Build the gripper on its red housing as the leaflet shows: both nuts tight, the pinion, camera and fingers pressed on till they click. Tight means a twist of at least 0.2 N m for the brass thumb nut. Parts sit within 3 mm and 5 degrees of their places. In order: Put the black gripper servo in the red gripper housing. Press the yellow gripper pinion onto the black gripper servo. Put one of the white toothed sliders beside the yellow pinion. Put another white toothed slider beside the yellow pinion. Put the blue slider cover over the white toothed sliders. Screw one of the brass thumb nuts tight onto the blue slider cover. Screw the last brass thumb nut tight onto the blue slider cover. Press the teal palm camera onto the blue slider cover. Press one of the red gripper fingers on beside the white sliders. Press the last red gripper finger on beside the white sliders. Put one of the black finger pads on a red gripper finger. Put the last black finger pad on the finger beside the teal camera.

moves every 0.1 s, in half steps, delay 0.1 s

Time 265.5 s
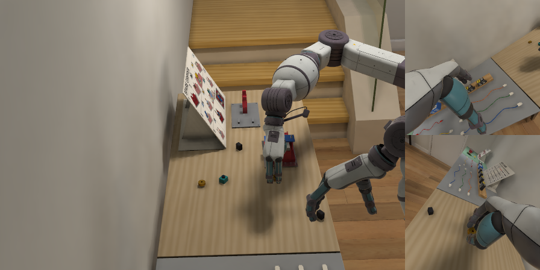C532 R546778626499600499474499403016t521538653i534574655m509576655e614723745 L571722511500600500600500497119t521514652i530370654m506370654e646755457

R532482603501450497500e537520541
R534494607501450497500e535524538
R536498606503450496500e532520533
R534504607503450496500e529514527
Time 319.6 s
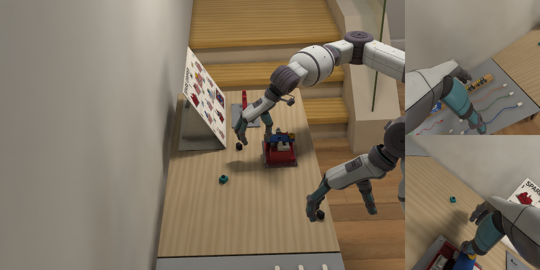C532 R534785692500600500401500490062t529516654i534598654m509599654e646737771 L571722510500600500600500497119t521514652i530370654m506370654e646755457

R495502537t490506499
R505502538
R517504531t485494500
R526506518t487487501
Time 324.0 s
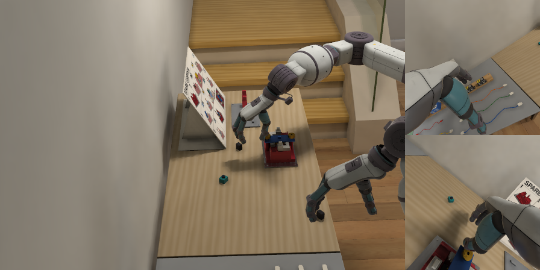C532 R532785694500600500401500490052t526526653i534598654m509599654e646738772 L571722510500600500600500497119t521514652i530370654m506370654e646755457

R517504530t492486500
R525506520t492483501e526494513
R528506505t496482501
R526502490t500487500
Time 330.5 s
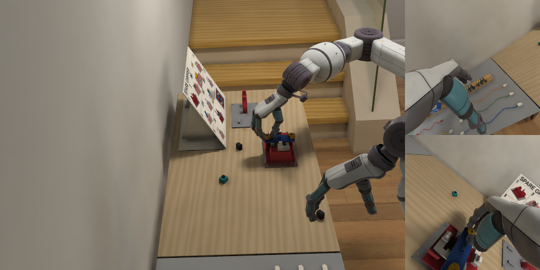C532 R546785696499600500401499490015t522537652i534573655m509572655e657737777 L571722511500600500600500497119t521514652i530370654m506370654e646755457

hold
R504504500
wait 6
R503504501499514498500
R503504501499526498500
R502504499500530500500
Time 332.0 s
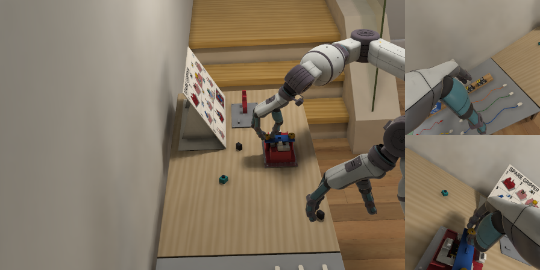C532 R546785696500600500401500516014t521537652i534572655m508571654e653737775 L571722511500600500600500497119t521514652i530370654m506370654e646755457

R504504500502530499500e478494489
R504504500502530499500
R503502498502530499500
R503504498501530497500
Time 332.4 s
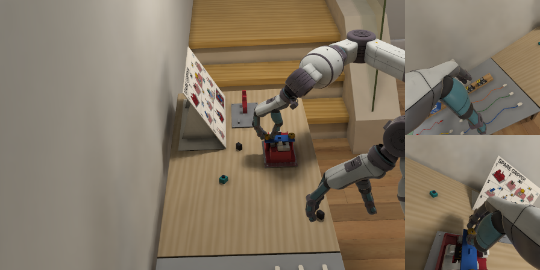C532 R546785696499600500407499537014t521537652i534572655m508571654e648737773 L571722511500600500600500497119t521514652i530370654m506370654e646755457

R504504500501532497500
R503504498502530499500
R503504498500530500500e471496482
R503504498500530500500
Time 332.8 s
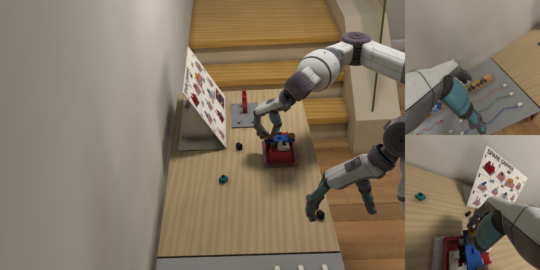C532 R546785696500600500418500557014t522537652i534572655m508571654e642737769 L571722511500600500600500497119t521514652i530370654m506370654e646755457

R503504498502530499500
R503504498501530497500
R503504498501530497500
R503504498502530499500
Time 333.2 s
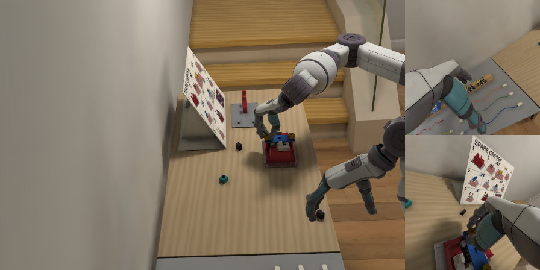C532 R546785696499600500433500574014t522537652i534572655m508571654e637737766 L571722511500600500600500497119t521514652i530370654m506370654e646755457

R503502498502532499500t501526491e473496481
R503502498500530500500e476484481
R503504498500530500500e475476480
R503502498501530497500e475470480
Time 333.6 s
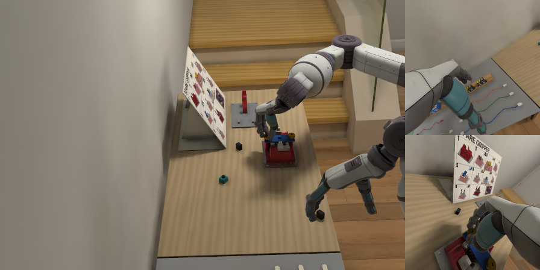C532 R546785696499600500451500587014t521537652i534572655m508571654e632736762 L571722511500600500600500497119t521514652i530370654m506370654e646755457

R503504498501530497500e477468479
R503504498502530499500e476470477
R503504498500530500500e479466479
R503504498499530498500e478470478
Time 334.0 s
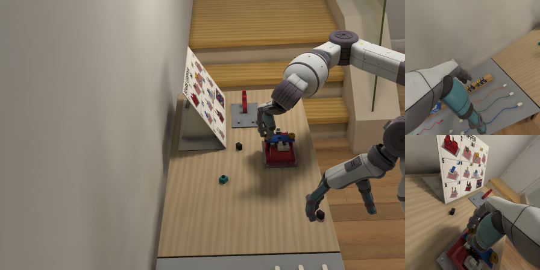C532 R546785696499600500472500596014t521537652i534572655m508571654e627729758 L571721511500600500600500497119t521514652i530370654m506370654e646755457

R503502498501530497500e481468478
R503502498502532499500e480476477 Le502500499
R503502498500530500500e481478478
R503502498499518498500
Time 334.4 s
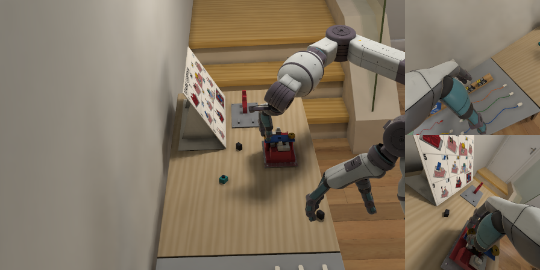C532 R546785696499600500495500600014t520537652i534572655m508571654e623723753 L571721511500600500600500497119t521514652i530370654m506370654e646754457

hold
hold
hold
Rt502520494i497487495m500488494e498490497
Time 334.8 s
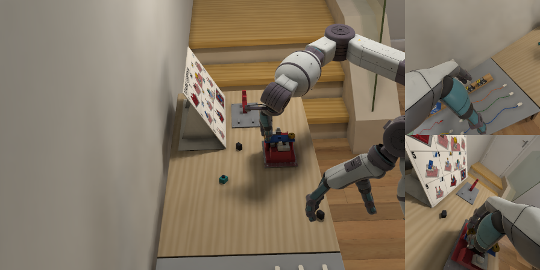C532 R546785696500600499502501600014t520537652i534572655m508571654e622721752 L571722511500600500600500497119t521514652i530370654m506370654e646755457

Rt501507498i499495498m500496498e500480496
Rt500499500i500501500m499500500
Rm499500500
Rt500499500m500501500
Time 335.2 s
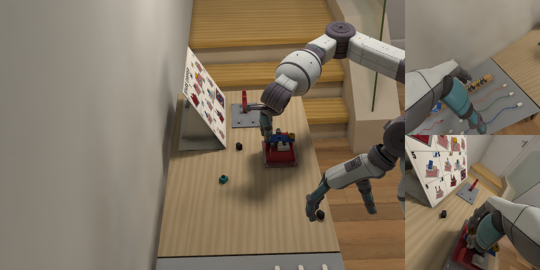C532 R546785696500600500502500600016t520536652i534573655m508573655e622719752 L571722511500600500600500497119t521514652i530370654m506370654e646755457

Ri499500500
R501500497t500497500i500502500m500503500
R500500496500494500500t500493500i500508499m500509499
R498500497500462500500t501491501i500514499m501515499
R500500500500428500500t501494501i499514499m501511500e545490539
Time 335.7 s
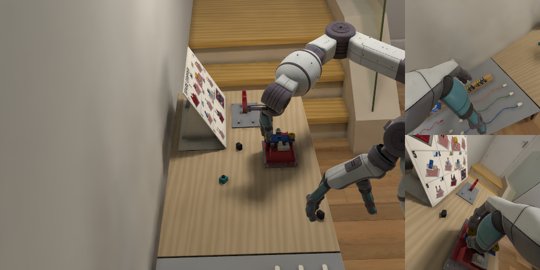C532 R546785696500600500501500600024t520532652i534577655m507577655e622719752 L571722511500600500600500497119t521514652i530370654m506370654e646755457

R502498503501414502500t501499501i500506500m501505500
R501498502499410503500i500499500
R501500502498410501500t500503500m501499500e581508563
R501500502498410501500
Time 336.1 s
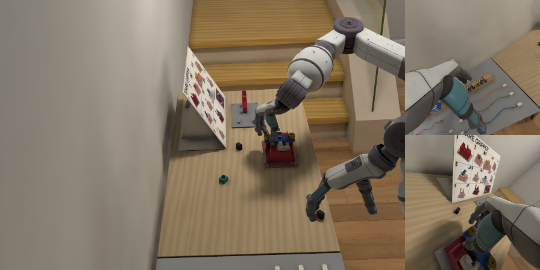C532 R546785695501600501444500583040t521527653i534588654m509587654e633718761 L571722511500600500600500497119t521514652i530370654m506370654e646755457

R500498500497410502500t500502500
R501500502497412502500e584520552
R500500504497414502500
R501498502497418502500
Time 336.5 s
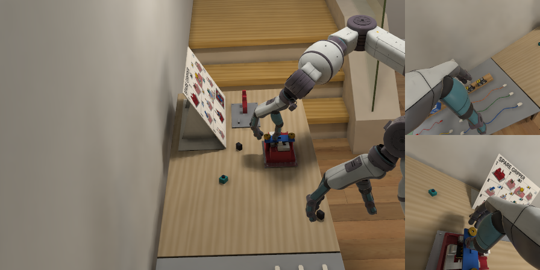C532 R546785695501600502404501530036t521530653i534587654m509586654e649721772 L571722511500600500600500497119t521514652i530370654m506370654e646755457

R498500501497446502500
R497498502
hold
R500500500498500501500
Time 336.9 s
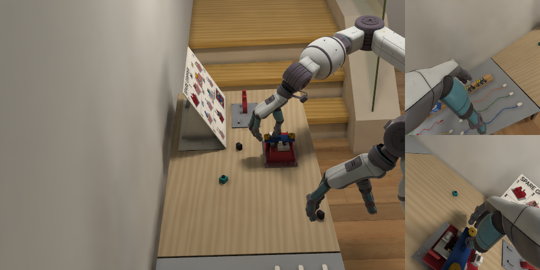C532 R546785696500600501401500490036t521530653i534587654m509586654e657724776 L571722511500600500600500497119t521514652i530370654m506370654e646755457

hold
Rt500503500i500497500m500496500
R500502500t500504500i500496500
Rm500495500
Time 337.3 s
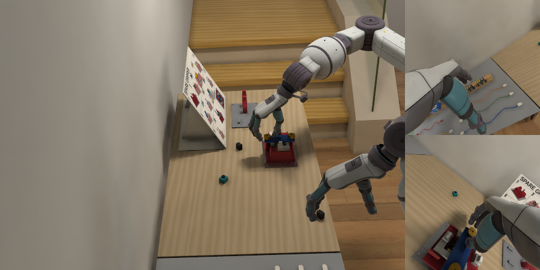C532 R546785696500600500401500490035t521530653i534586654m509586654e657724777 L571722511500600500600500497119t521514652i530370654m506370654e646755457

Rt500503500i500496500m500495500
Rt500503500i500496500m500495500
Rt500503500i500496500m500495500
Rt500503500i500496500m500495500
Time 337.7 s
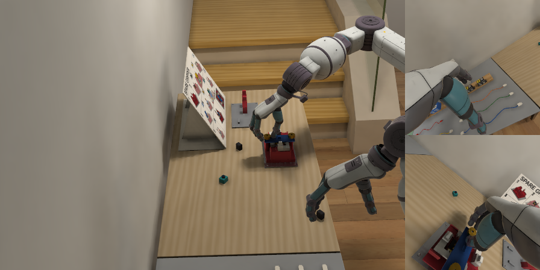C532 R546785696500600500401500490025t522535653i534581654m509579654e657725777 L571722511500600500600500497119t521514652i530370654m506370654e646755457

Rt500499500i500496500m500495500
Ri500496500m500501500
Ri500496500m500501500
Ri500496500
